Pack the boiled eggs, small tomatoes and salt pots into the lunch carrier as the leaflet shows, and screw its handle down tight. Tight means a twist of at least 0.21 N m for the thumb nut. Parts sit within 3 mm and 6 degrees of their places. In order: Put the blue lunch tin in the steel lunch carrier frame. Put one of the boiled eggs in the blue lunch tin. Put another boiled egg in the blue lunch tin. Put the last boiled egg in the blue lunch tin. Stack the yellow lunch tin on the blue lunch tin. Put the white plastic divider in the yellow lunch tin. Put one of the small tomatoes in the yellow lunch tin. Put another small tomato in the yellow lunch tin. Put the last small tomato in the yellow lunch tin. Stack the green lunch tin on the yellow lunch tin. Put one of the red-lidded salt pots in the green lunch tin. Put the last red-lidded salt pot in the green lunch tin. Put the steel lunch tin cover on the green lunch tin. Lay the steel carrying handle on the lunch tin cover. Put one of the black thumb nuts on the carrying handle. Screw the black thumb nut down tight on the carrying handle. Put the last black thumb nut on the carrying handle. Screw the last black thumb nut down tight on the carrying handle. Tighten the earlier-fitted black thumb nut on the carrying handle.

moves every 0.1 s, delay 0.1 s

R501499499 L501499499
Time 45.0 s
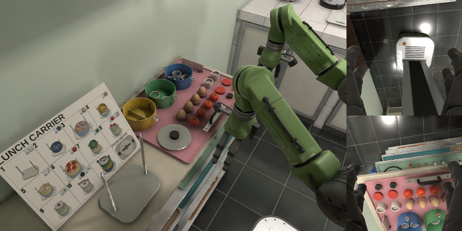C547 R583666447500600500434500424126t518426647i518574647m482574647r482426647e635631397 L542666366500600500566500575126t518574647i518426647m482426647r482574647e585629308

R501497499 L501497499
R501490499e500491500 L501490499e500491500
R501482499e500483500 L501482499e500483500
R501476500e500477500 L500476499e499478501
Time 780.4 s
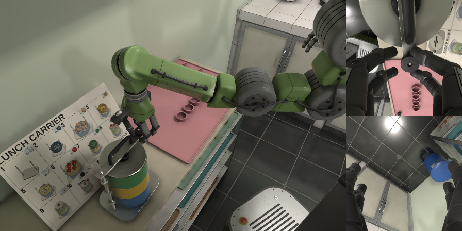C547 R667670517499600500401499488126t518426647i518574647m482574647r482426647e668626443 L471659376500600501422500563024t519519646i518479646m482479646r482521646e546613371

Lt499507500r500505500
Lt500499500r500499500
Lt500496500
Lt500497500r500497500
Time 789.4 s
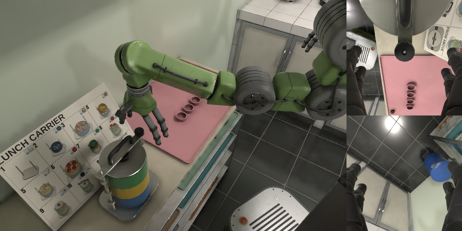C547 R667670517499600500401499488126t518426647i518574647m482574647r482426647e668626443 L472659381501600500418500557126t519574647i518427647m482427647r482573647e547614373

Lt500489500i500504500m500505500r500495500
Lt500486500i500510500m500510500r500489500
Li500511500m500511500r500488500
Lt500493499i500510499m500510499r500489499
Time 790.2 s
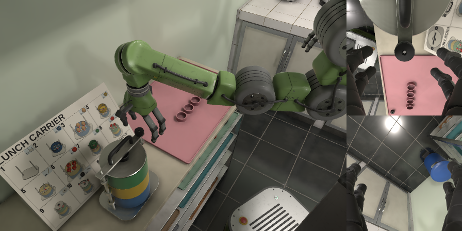C547 R667670517499600500401499488126t518426647i518574647m482574647r482426647e668626443 L472659381501600500418500557093t519556647i518446647m482446647r482552647e547614373

Lt500493500i500511500m500511500r500488500
Lt500492500i500511500m500511500r500488500
Lt500492500i500511500m500512500r500488500
Lt500491500i500511500m500511500r500495500
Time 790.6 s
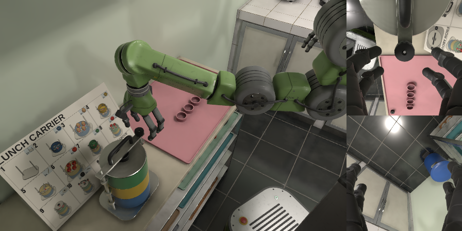C547 R667670517499600500401499488126t518426647i518574647m482574647r482426647e668626443 L472659381501600500418500557072t519547647i518459647m482460647r482537647e547614373

Lt500491500i500505500m500505500r500495500
Lt500490500i500505500m500504500
Lt500498500i500504499m500505499r500495499
Lt500491498i500517496m500517496r500484496
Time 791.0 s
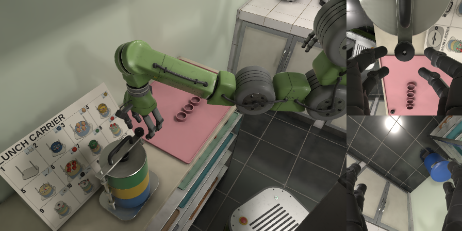C547 R667670517499600500401499488126t518426647i518574647m482574647r482426647e668626443 L472659381501600500418500557053t519536647i518467647m482467647r482532647e547614373

Lt500496500i500501500m500501500r500500501
Lt500493499i500506499m500505499r500495499
Lt500500501i500493502m500492502r500508502
hold
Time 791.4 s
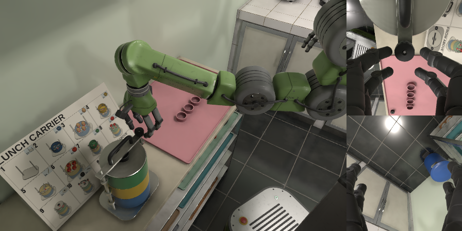C547 R667670517499600500401499488126t518426647i518574647m482574647r482426647e668626443 L472659381501600500418500557040t519530646i518474646m482475646r482525646e547614373

Lt500501501
hold
hold
Lt500495500i500506500m500506500r500495500
Lm500505500
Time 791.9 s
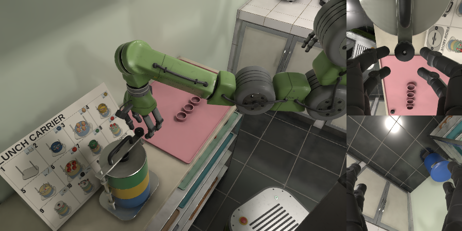C547 R667670517499600500401499488126t518426647i518574647m482574647r482426647e668626443 L472659381501600500418500557045t519531647i518470647m482469647r482531647e547614373

L501500500t500495500m500506500r500495500
Lt500495500i500506500m500506500r500495500
Lt500495500i500506500m500506500r500495500
Lt500495500i500506500m500506500r500495500
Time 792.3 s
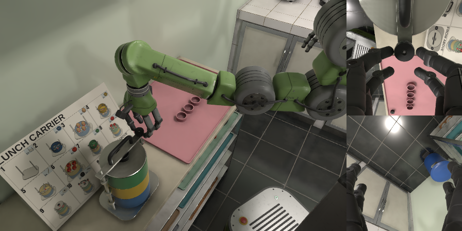C547 R667670517499600500401499488126t518426647i518574647m482574647r482426647e668626443 L472659381501600500418500557031t519524647i518477647m482477647r482524647e547614373

L501499499t500495500i500502500m500506500r500495500
Lt500495500i500501500m500506500r500495500
Lt500500499i500500499m500506500r500495500
Lt500500499m500506500r500495500
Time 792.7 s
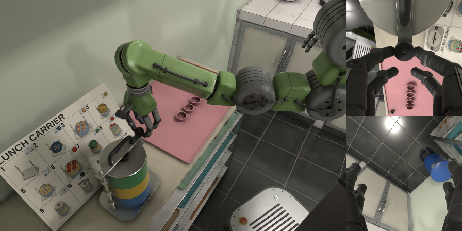C547 R667670517499600500401499488126t518426647i518574647m482574647r482426647e668626443 L472659381500600500418500557026t519520647i518478647m482484647r482519647e547614373

Lm500506500r500495500
Lm500506500r500495500
Lm500506500r500495500
Lm500506500r500494500
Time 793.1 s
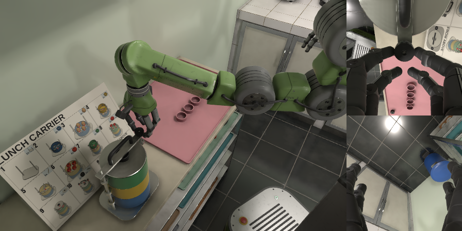C547 R667670517499600500401499488126t518426647i518574647m482574647r482426647e669626442 L472659381501600500418500557027t519521647i518478647m482490647r482513647e547614373

Lr500494500
Lr500494500
Lt500497499i500505498m500506497r500495497
Lt500488496i500518494m500518490r500483491
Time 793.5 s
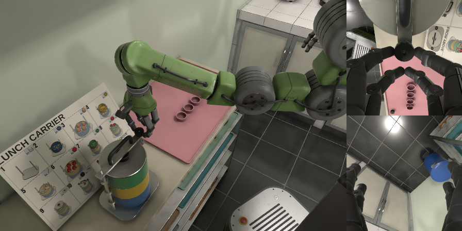C547 R667670517499600500401499488126t518426647i518574647m482574647r482426647e669626442 L472659381501600500418500557027t519521646i518478646m482494647r482507647e547614373

Lt500485495i500522492m500522488r500480489
Li500520493m500520489r500481490
Lt500486495i500520493m500521489r500480490
Lt500485494i500521492m500521488r500480489
Li500522491m500522488r500479489
Lt500485494i500523491m500522487r500478488
Lt500484494m500523487
Lt500484493i500524490m500523486r500477487
Lt500483493m500524486
Li500525489m500525485r500476486
Lt500482493i500526489r500475486
Lt500482492m500526484r500475485
Li500527488r500474485
Lt500481491i500528487m500527483r500473484
hold
Lt500480491i500529486m500528482r500472483
Li500530486
Lm500529481r500471482
Lt500479490i500531485m500530480
L501499499500503501500i500532484r500470481
L502499498500511501500t500478490m500531479r500469480
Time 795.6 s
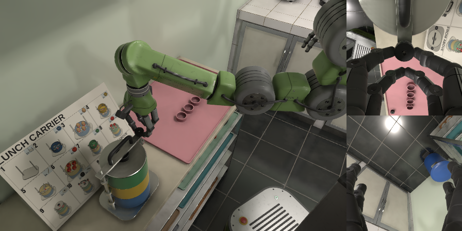C547 R667670517499600500401499488126t518426647i518574647m482574647r482426647e668626442 L472659381501600500418500557022t518518646i518480646m482497646r482506646e547614373

L503499498500513500500i500533484
L502499498500508500500i500533483m500532478
L501499499500503500500t500477489i500534483r500468479
hold
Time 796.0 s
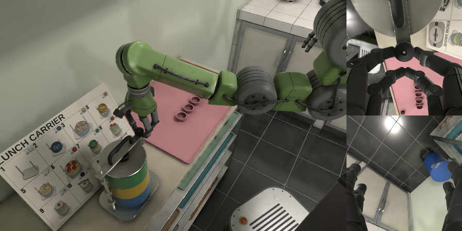C547 R667670517499600500401499488126t518426647i518574647m482574647r482426647e669626442 L473659381500600500426500568022t519518646i518481646m482497646r482506646e547614372

hold
L502499498500508500500
L502499496500516500500
L502499495500520500500
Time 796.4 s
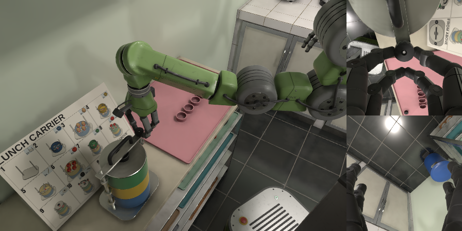C547 R667670517499600500401499488126t518426647i518574647m482574647r482426647e668626443 L473659380501600500431500573021t519518646i518481646m482497646r482506646e548613372

L502499496500520501500
L503499496500520501500e502502499
Re500497500 L502499496500519500500e501504500
L502499498500512500500
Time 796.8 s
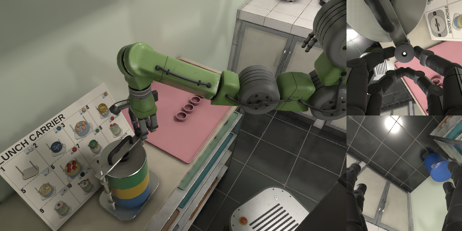C547 R667670517499600500401499488126t518426647i518574647m482574647r482426647e668626443 L474659379500600500454500589021t520518646i518481646m482497646r482506646e549613372

L501499499500505500500
hold
L503499500500501500500
hold
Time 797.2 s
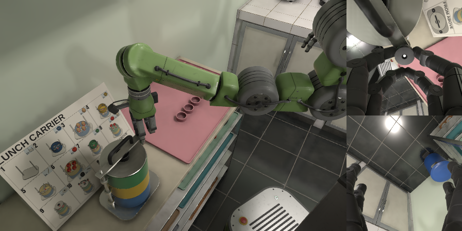C547 R667670517499600500401499488126t518426647i518574647m482574647r482426647e668625442 L473659378500600500460500592020t519518646i518482646m482497646r482506646e548613372

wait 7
Lt499483493i501525489m500526484r500475485
Lt499487495i501519492m500521488r500480489
Lt499490496i502515494m500517491r500484492
Lt499491497i502512496m500514493r500486494
Lt499493498i502510497m500512495r500488495
Lt499494498i502509497m500510495r500490495
Lt499495499i501506498m500508497r500493497
Lt500498499i500502499m500503498r500497499
Lt500500499i500499500m500500499r500501500
Lt500501500m500499500
Lt500502500i500499500m500499500r500502500
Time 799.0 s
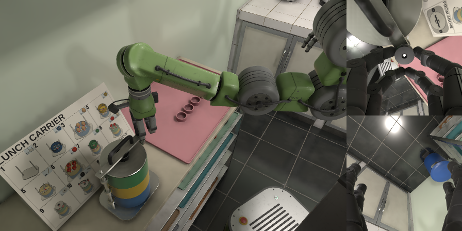C547 R667670517499600500401499488126t518426647i518574647m482574647r482426647e669625442 L474659378500600500461500592025t519520646i518479646m482495646r482509647e549613372

Lt500502500i500498500m500498500r500502500
Lt500506500i500495500m500493500r500507500
Lt500510500i500489500m500483500r500516500
Lt499507500i500492500m500480500r500516500
Lt499503500i500496500
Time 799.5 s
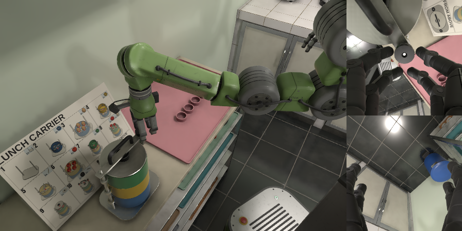C547 R667670517499600500401499488126t518426647i518574647m482574647r482426647e669625442 L474659379500600500461500592036t519526646i518474646m482488647r482515647e549613372

Lt499498500i500502500
Lt500497500i500503500m500497500
Li500503500
hold
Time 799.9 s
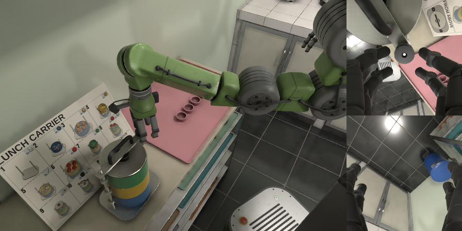C547 R667670517499600500401499488126t518426647i518574647m482574647r482426647e668625442 L474659378500600500461500592040t518528646i518472646m482473647r482527647e549613372

hold
L501494499
L501488499
L501483499
L502482499e497495500
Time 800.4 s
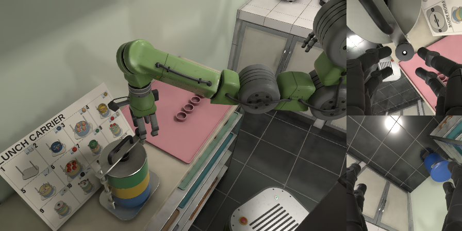C547 R667670517499600500401499488126t518426647i518574647m482574647r482426647e668625442 L474656378500600500461500592038t519527646i518473646m482473647r482527647e549612372

L502482499e496497501
L501484500e495497501
L500489500e496496501
Le497498500
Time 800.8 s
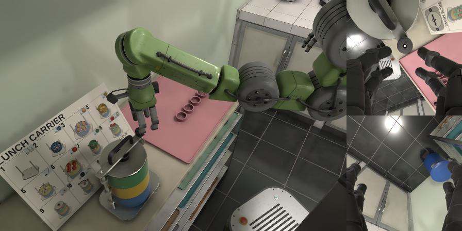C547 R667670517499600500401499488126t518426647i518574647m482574647r482426647e668626442 L474649378500600500461500592038t519527646i518473646m482473647r482527647e547610372

hold
hold
L508504509500494500500t500496500i500505500m500505500r500495500
L517509519500488500500
L525513527500484500500t500496500m500505500r500495500
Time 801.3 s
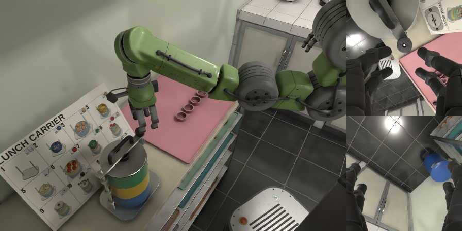C547 R667670517499600500401499488126t518426647i518574647m482574647r482426647e668626442 L475650380500600500458500591037t519526646i518474646m482474647r482526647e548610372

L528514530500482500500t500499500
L529516531500482500500t500496499i500506498m500507498r500493498
L529517531500482499500t500499500i500501500m500501500r500498500
L529516530500482499500t500496499i500506498m500506498r500494498
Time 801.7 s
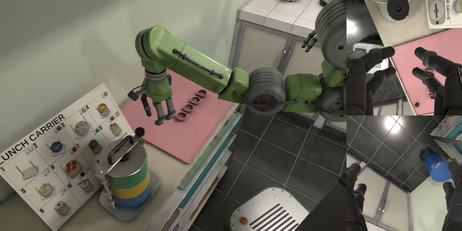C547 R667670517499600500401499488126t518426647i518574647m482574647r482426647e668626442 L485656392500600500437500578028t519522646i518479646m482479646r482521646e556618375

L529515530500481499500t500500501i500498501m500497501r500502501e518513504
L528515530501481499500e518509503
L527516530501482499500e516507503
L526515529500482500500e514507503
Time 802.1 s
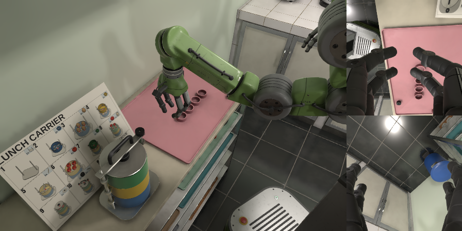C547 R667670517499600500401499488126t518426647i518574647m482574647r482426647e668626442 L497662405500600499419501558024t519521646i518480646m482481646r482519646e564624377

L527516529500481500500r500501500
L527516530500481499500
L527516530500481499500
L527515530501482500500
